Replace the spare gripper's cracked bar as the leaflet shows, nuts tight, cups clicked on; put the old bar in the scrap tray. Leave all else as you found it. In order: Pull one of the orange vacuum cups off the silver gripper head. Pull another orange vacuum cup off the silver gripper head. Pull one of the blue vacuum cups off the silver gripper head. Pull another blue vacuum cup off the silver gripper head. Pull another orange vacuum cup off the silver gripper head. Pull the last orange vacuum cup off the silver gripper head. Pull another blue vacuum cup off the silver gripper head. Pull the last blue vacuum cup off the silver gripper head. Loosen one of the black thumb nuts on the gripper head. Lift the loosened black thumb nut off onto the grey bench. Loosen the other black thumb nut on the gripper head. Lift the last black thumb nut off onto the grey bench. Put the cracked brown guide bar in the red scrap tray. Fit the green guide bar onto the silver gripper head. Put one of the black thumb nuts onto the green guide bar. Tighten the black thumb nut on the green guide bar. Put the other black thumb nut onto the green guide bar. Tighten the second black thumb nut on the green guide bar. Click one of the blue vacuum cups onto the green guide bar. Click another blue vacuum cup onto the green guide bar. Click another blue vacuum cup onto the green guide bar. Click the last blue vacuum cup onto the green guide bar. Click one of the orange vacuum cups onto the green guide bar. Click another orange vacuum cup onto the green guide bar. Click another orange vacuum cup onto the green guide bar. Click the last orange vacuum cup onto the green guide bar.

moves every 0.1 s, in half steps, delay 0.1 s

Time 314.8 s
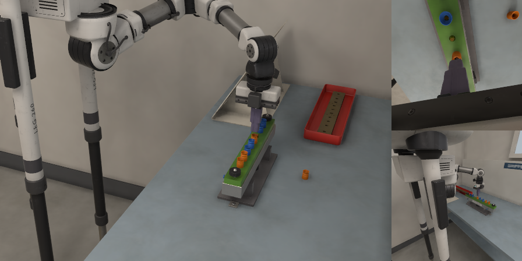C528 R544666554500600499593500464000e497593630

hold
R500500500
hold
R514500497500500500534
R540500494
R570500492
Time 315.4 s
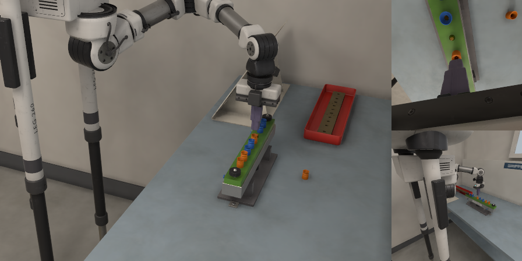C528 R545665554500600499593500464000e497593630

R594500489
R607506486
R611516486
R604538487
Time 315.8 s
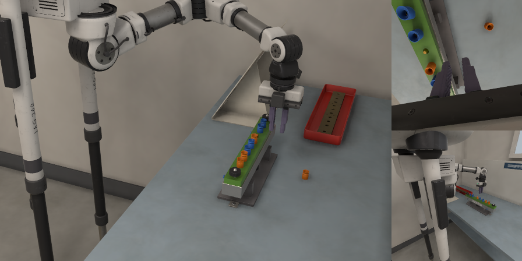C528 R561666552499600499593500464026e505596622

R589564488502500498500
R566586493
R542596496
R522592500
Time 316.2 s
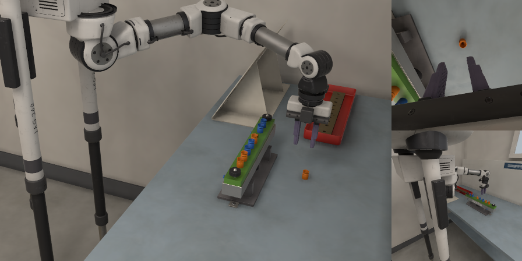C528 R579677549499600500593501464034e514605610

R508580498
R502556500
hold
hold
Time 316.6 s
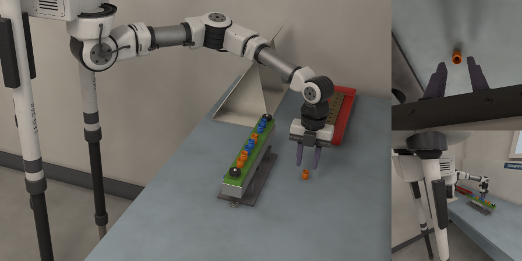C528 R582693549500600500593500464034e516613607

hold
R500500500
R500504500
R500516500
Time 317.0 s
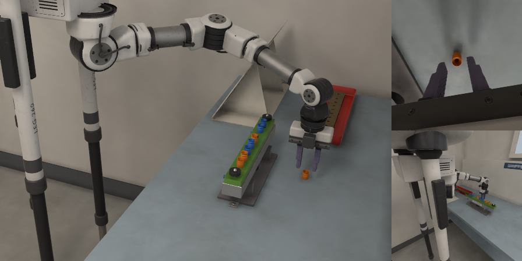C528 R582693549500600500593500464034e516614607

R500530500
R500536500
R500532500
R500518500
